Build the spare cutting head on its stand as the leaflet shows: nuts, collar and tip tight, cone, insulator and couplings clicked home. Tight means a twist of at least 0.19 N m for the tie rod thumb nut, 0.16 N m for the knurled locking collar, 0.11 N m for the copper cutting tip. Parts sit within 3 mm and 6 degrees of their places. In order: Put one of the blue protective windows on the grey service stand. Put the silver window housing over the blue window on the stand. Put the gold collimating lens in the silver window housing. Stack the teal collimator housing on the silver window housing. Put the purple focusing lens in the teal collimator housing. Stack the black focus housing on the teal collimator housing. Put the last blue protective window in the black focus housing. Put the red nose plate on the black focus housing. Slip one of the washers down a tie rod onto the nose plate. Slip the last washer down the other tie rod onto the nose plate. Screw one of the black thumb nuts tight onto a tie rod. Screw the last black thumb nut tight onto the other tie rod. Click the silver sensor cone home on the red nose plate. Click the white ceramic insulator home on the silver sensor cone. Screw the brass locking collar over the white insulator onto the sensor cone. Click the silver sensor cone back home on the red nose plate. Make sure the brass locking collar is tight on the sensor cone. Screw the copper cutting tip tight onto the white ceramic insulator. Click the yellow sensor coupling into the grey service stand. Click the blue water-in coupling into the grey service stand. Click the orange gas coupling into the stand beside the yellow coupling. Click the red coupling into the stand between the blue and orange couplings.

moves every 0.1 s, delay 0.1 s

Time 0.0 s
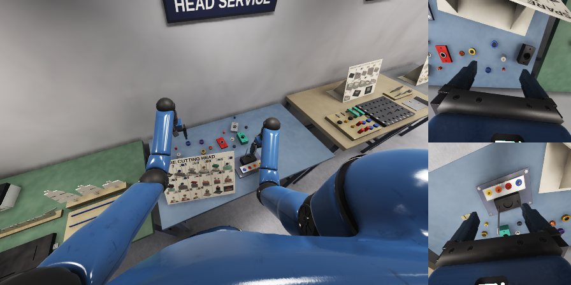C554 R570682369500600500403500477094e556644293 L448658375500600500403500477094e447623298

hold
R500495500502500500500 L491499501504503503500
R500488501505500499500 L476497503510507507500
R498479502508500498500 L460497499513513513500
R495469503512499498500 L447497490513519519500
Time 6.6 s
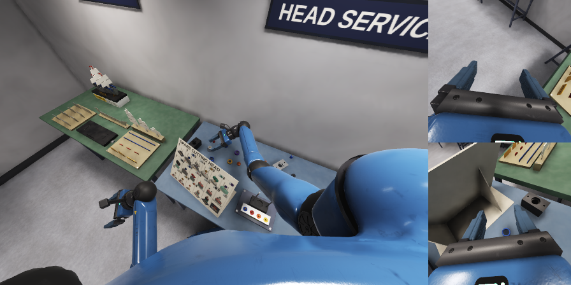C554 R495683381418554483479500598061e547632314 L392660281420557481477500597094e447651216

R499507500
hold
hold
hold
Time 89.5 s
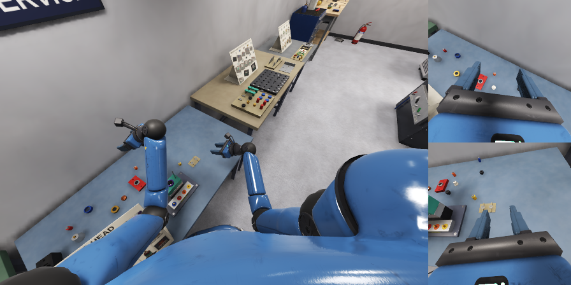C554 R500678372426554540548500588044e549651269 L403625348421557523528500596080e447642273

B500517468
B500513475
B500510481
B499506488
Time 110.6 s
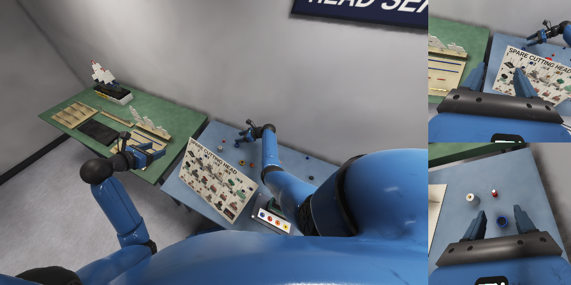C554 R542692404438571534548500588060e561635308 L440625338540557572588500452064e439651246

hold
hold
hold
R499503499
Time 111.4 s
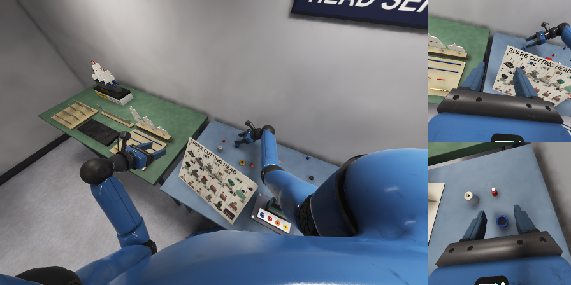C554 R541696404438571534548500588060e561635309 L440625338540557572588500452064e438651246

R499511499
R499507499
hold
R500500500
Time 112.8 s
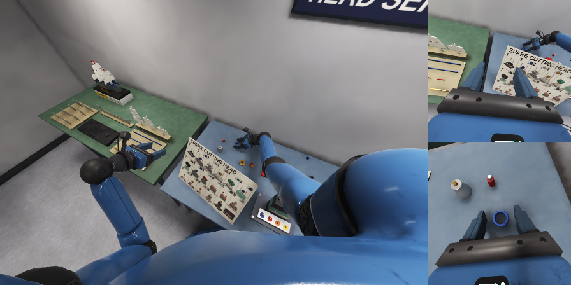C554 R541709404437571533547500588056e563629316 L440625338540557572588500452064e439651246

R501500500500500500460
R500500499500500500460
R500500500500500500490
R500500500500500500490
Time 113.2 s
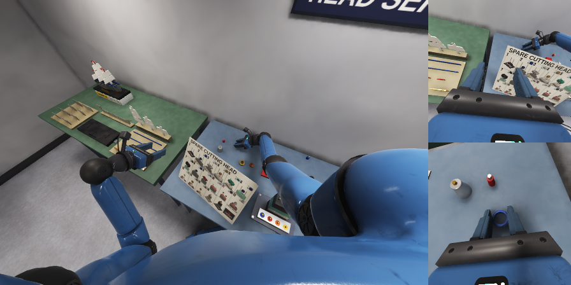C554 R541709404438571533547500588034e563628316 L440625338540557572588500452064e439651246

R500500500500500500490
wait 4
R500498500e499499499 L500498500
R500492500e499494499 L500492500e500492500
R500484500e500485499 L500484500e500485500
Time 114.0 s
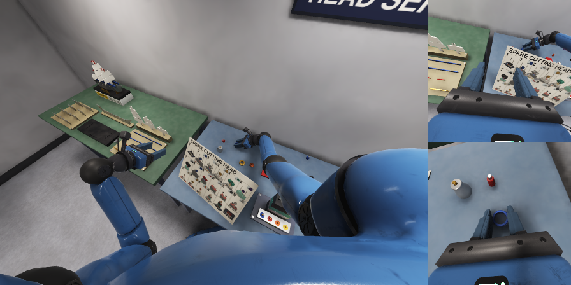C554 R541709404438571534547500588034e563630316 L440625338540557572588500452064e438652246

R500478499e499483497 L500478499e499480501
R500474499e499485494 L500475499e498479504
R500475499e499485495 L500476499e498480503
R500479500e500482499 L500479500e500480501
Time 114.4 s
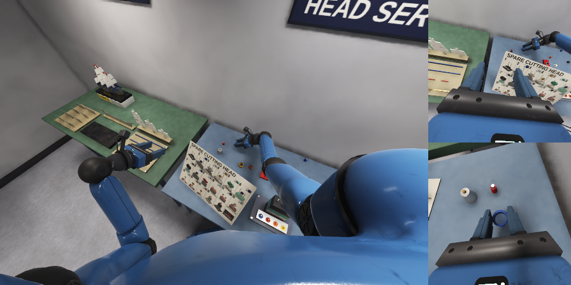C554 R541707404438571534547500588034e562630314 L440623338540557572588499452064e438650247

R500482500e500480501 L500482500e501481499
R500482500e500480501 L500482500e501481499
R500481500e500480500 L500481500e500481500
R500480500e500480500 L500481500e500481499
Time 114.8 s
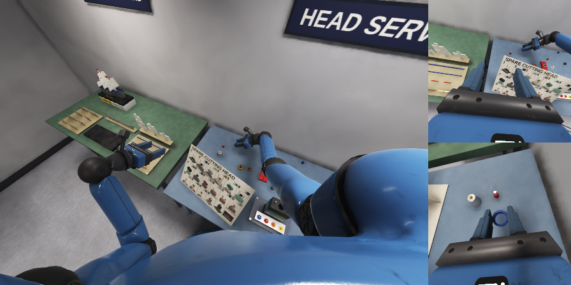C554 R541708404438571533547500588034e562630314 L440624338540557572588500452064e438650247

R500484500e500478503 L500484499e502481496
R500490500e501479506 L500490499e503485494
Re501489504 L500497500
hold
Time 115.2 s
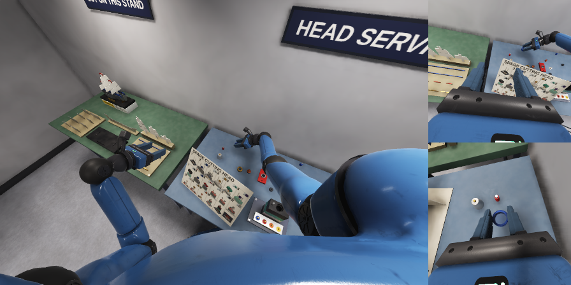C554 R541709404438571533547500588034e563628317 L440625338540557572588500452064e439651246

hold
R500500500
hold
R501497498500499499500
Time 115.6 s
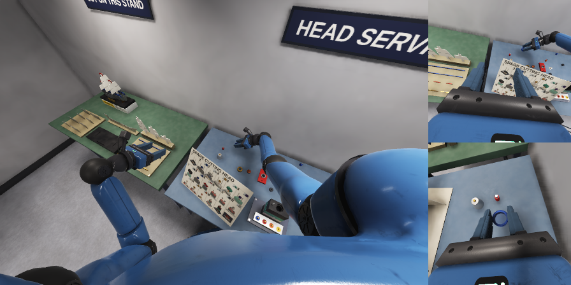C554 R541709404438571533547500588034e563628316 L440625338540557572588500452064e439651246

R503494496501496498500
R505493490503490496500
R508493483504483492500
R512494475505476489500
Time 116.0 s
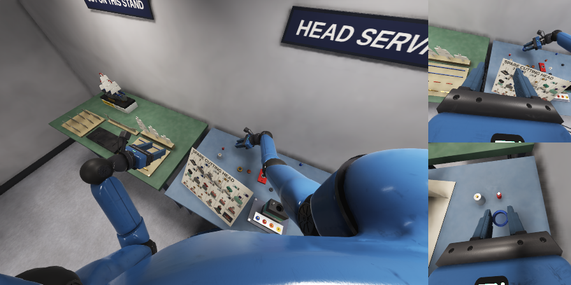C554 R543707399438574527533493594034e563632312 L440625338540557572588500452064e439651246

R516495468506470488500
R518497463506466486500
R518498461506464486500
R519498461505464486500
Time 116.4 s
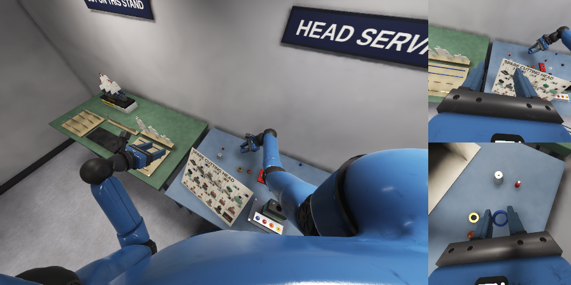C554 R551705384447585506482482597034e562637306 L440625338540557572588500452064e438651246

R520498462504464486500
R521497463503463486500
R522497464502463486500
R523496465502464486500
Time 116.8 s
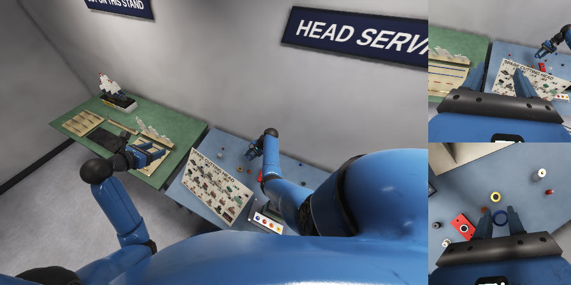C554 R560704368469594487431486571034e560641298 L440625338540557572588500452064e439651246

R524495466501464486500
R524494467500464485500
R525492468500464484500
R525489467498464484500
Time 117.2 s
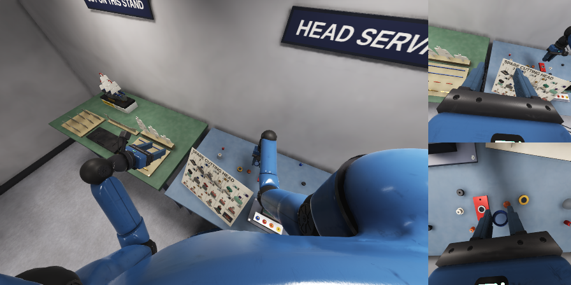C554 R572701351504598480402508517034e556647286 L440625338540557572588500452064e439651246

R525487465496465484500
R524485462494465484500
R522483459492465483500
R519482456490466484500
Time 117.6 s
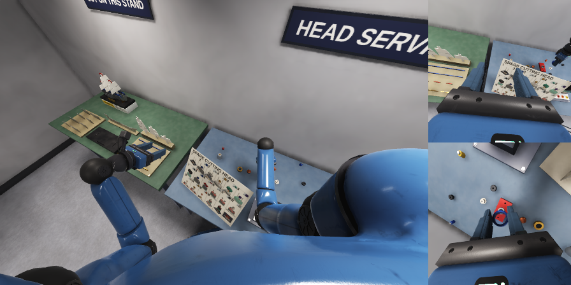C554 R581695337534592482409528470034e551651269 L440625338540557572588500452064e439651246

R516481453487467485500
R513481451484467486500
R509482449482467488500
R506485448480469490500
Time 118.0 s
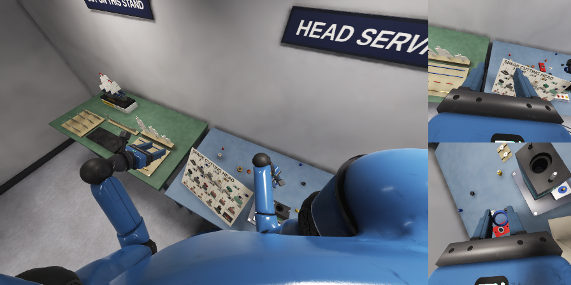C554 R587686315559579486442531425034e549651244 L440625338540557572588500452064e439651246

R503489450479472493500
R500495456480476496500
R499501464483480498500
R498504473487486499500
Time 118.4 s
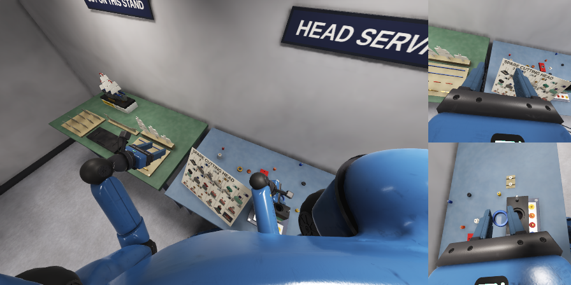C553 R587684296570571489477508403034e552645223 L440625338540557572588500452064e439651246

R498506482492491500500
R499506490495495501500
R499504496
hold
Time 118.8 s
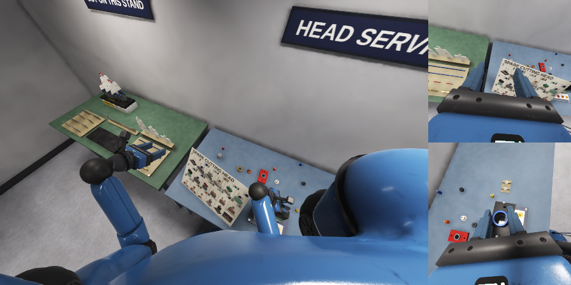C554 R587686290570571490486500401034e554643217 L440625338540557572588500452064e439651246

hold
hold
hold
R500503500
R500506501
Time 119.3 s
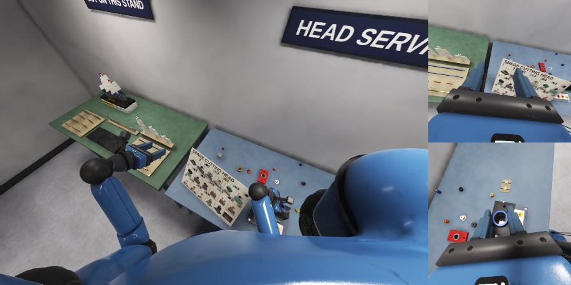C554 R586687290570571489485500401034e554643217 L440625338540557572588500452064e439651246

R499506501
R499505500
R500505500
R500505500
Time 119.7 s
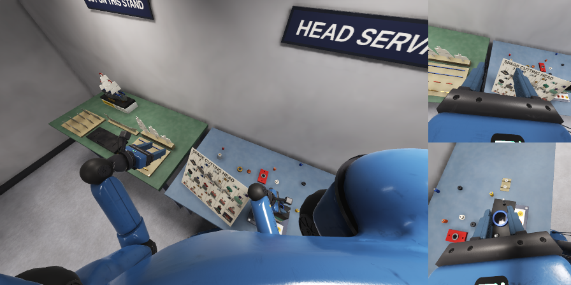C554 R586690290570571489485500401034e554643217 L440625338540557572588500452064e439651246

hold
R500500500
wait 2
R500503500
R500505500500500500510
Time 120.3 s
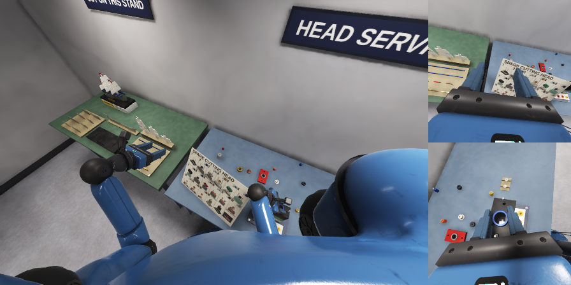C554 R586691291570571489485500401034e554643217 L440625338540557572588500452064e439651246

R500503499
hold
hold
hold
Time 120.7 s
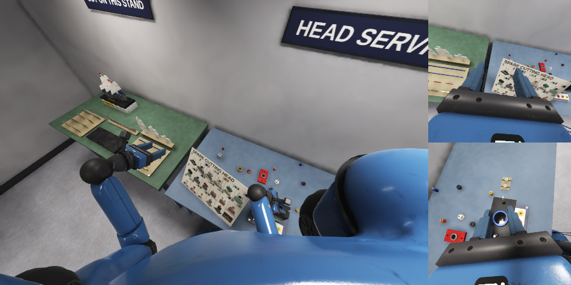C554 R586691290570571490485500401044e554643217 L440625338540557572588500452064e439651246

hold
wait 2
R500494500 L490493497
R501487502 L477490494
R501480508504501500500 L463504492
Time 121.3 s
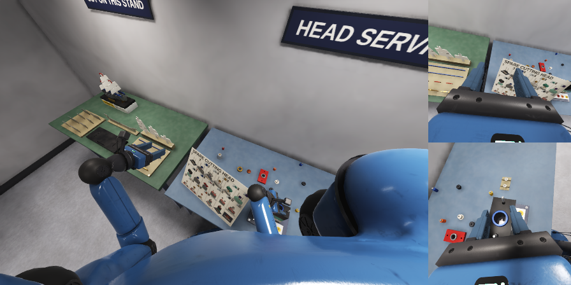C554 R586690290570571489486500401044e554643217 L437623337540557572588500452064e436650248

R500479517507503501500 L453521489
R502491532506504501500 L450530488
R504505545505506500507 L452534489
R504516551510512503500 L454537490
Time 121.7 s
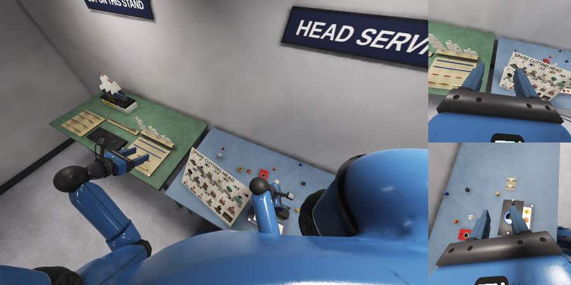C553 R588684302569572492481508402044e551648230 L417633332540557572588499452064e434651244

R503522550516517507521 L456540491
R502523544520521510500 L459541491
R500521537522523511528 L463541490
R500520532522524511500 L473536492
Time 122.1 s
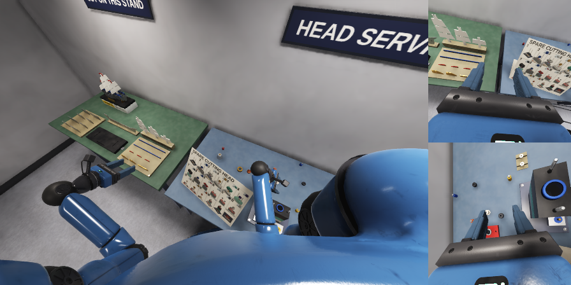C554 R589694321558581493453527416069e549652247 L398650327540556572588499452064e431651241

R499520529522525512504 L485527495
R499520528520527513500 L494515498
R500520527518527514500
R500521526516528514500
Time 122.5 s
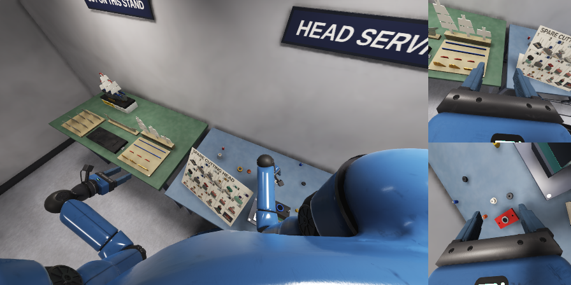C554 R589704337538592502416535459080e550652258 L392660326540557572588499452064e432651241

R499522524514529514500 L500500501499500501500
R498524523512529514500 L500500500
R498526523510529515500
R498527520506528515500
